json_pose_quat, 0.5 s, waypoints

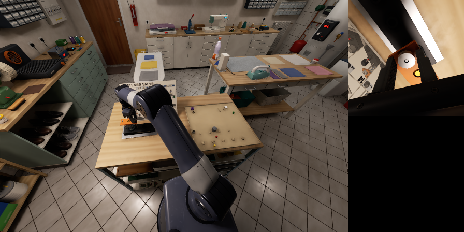R 562 339 144, -1 0 -100, -96 27 1, 34. Base. Head -8 49. Camera 19 144 754, 65 -10 -75, -15 -99 0
{"arm": {"position": [0.562, 0.339, 0.144], "rotation": [0.003, 0.603, -0.798, -0.001], "gripper": 0.034}, "base": [0.000, 0.000, 0.000], "head": [-0.146, 0.850]}

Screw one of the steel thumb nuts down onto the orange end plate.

{"arm": {"position": [0.563, 0.340, 0.144], "rotation": [0.002, 0.937, -0.348, -0.003]}, "head": [-0.148, 0.850]}
